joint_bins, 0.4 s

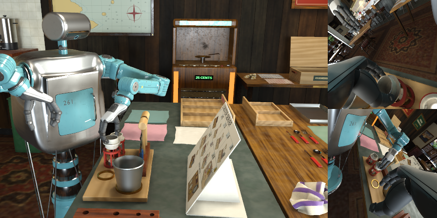R joints 109 80 -85 114 125 -78 -45, 377 -299 263, 0 0 -100, 17 99 0, 50, tips 16 14 125, 21 80 126, 4 79 125. L joints 79 24 -75 110 79 -65 -4, 398 -31 141, 1 1 -100, -9 100 0, 47, tips 16 -15 124, 21 -76 125, 4 -77 125. Torso joints 326. Base. Camera 1290 -779 601, -61 74 -28, 77 64 1

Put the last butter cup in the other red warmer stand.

128 128 128 128 128 128 128 134 128 128 128 128 128 128 128 128 128 127 129 128 129 127 128 128 85 128 128 128 128 128 128 128 128 128 128 128 128 128
